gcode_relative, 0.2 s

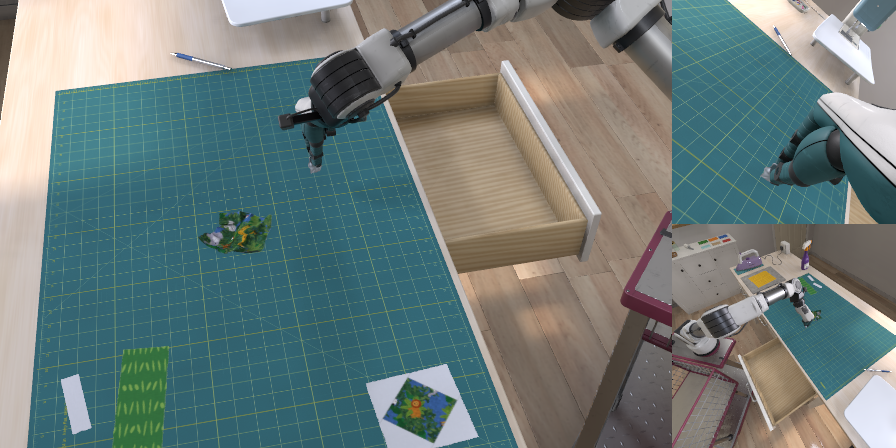R 490 -748 994, 0 1 -100, -62 -79 0, 0, tips 15 40 126, 16 54 126, 7 45 63, -10 43 56. Camera 1279 -161 1832, -58 -40 -71, -56 83 -2

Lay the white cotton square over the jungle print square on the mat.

G91 G1 X28.5 Y-7.9 Z-0.4 A-0.3 B0.2 C5.5 S0.0
